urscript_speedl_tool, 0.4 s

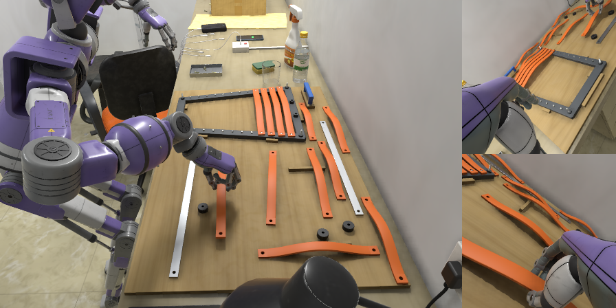R -43 650 712, 0 100 0, 100 0 0, 19, tips 15 28 124, 24 62 125, 7 63 125, -10 35 63. L -297 494 1346, 0 100 0, -90 0 43, 96, tips 15 12 123, 21 -106 124, 4 -106 125, -13 -107 122. Base. Camera 1479, -2 61 79, 100 3 0

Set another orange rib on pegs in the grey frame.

speedl(in_tool([0.137, 0.022, -0.109, -0.06, 0.00, 0.01]), a=5) # right
rq_move(243) # right
set_thumb([0.000, 0.000, 0.000]) # right
set_index([0.000, 0.000, 0.000]) # right
set_middle([0.000, 0.000, 0.000]) # right
set_ring([0.000, 0.000, 0.000]) # right
speedl(in_tool([0.000, 0.000, 0.000, 0.00, 0.00, 0.00]), a=5) # left
rq_move(0) # left
set_thumb([0.000, 0.000, 0.000]) # left
set_index([0.000, 0.000, 0.000]) # left
set_middle([0.000, 0.000, 0.000]) # left
set_ring([0.000, 0.000, 0.000]) # left
set_base([0.000, 0.000, 0.000])
